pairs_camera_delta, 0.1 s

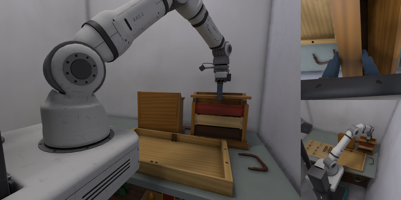R 341 -15 764, 1 99 14, 36 -13 93, 39. Base. Camera 343, -1 -99 -15

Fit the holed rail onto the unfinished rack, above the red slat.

position x=+0 y=+4 z=+1 rotation rx=+0.4 ry=-0.1 rz=+0.3 grip=-10
